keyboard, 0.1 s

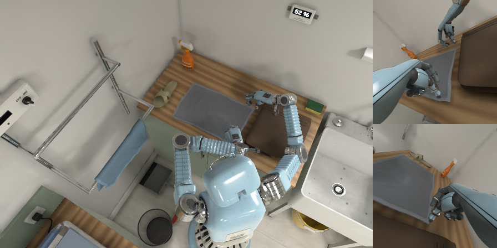R 357 1361 852, -2 100 -4, -75 1 66, 29, tips 16 66 126, 25 112 127, 7 112 127, -9 63 72, -20 61 62. L 223 1361 631, 6 100 -1, 11 -2 -99, 30, tips 16 -66 127, 26 -112 127, 7 -112 127, -9 -63 72, -21 -60 62. Camera 2327, -4 88 47, 100 4 0

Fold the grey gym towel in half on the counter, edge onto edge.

R> d1 s1 q1 L> d1 f1 w1 x1
